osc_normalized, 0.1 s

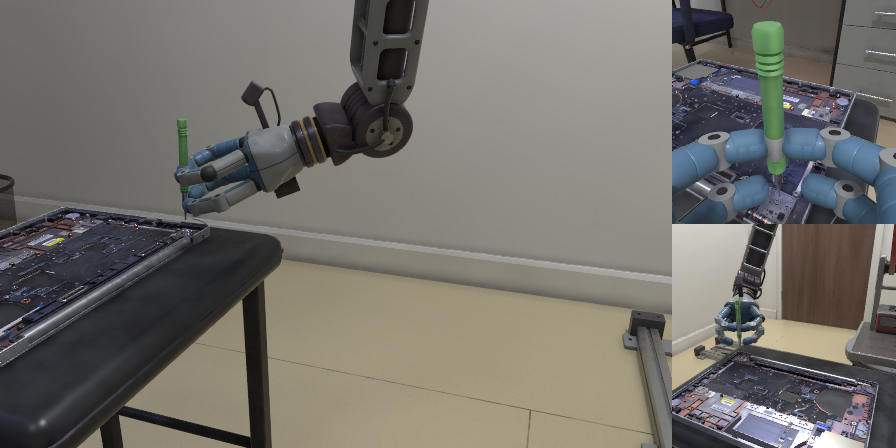R 788 -370 545, 85 42 -32, 45 -89 2, 6, tips 18 -15 131, 18 6 130, -18 19 138, -18 -18 137. Camera 374 237 751, 31 -89 -34, -94 -33 0

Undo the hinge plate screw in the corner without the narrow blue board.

[0.001, 0.003, -0.012, 0.000, 0.000, 0.000, 1.00, 0.000, 0.000, 0.000, 0.000, 0.000, 0.000, 0.000, 0.000, 0.000, 0.000, 0.000, 0.000]
